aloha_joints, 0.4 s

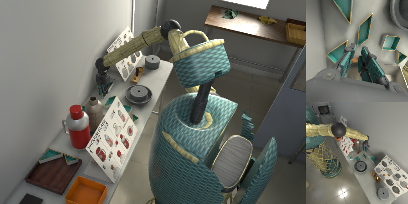R joints 111 39 38 89 -69 -53 -63, 809 -332 150, 0 1 -100, -99 -14 0, 18. Torso joints 843. Base. Camera -134 685 1388, 35 -64 -69, -83 -55 9
[1.931, 0.681, 0.656, 1.555, -1.201, -0.925, -1.094, 0.16, 0.843, 0.000, 0.000, 0.000]

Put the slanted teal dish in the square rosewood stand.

[1.830, 0.763, 0.635, 1.522, -1.275, -0.840, -1.358, 0.16, 0.843, 0.000, 0.000, 0.000]
